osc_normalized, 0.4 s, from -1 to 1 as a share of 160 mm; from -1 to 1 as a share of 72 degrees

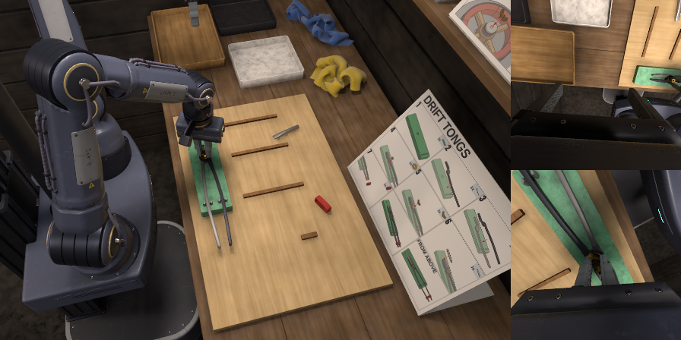R 337 47 71, 0 0 -100, -91 42 0, 13. L 378 361 288, 0 0 -100, 0 -100 0, 110. Base. Camera 295 -640 927, 15 56 -81, 97 -25 1

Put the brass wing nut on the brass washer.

[0.002, 0.000, 0.000, 0.000, 0.000, 0.000, 0.12, 0.000, 0.000, 0.000, 0.000, 0.000, 0.000, -1.00, 0.000, 0.000, 0.000]
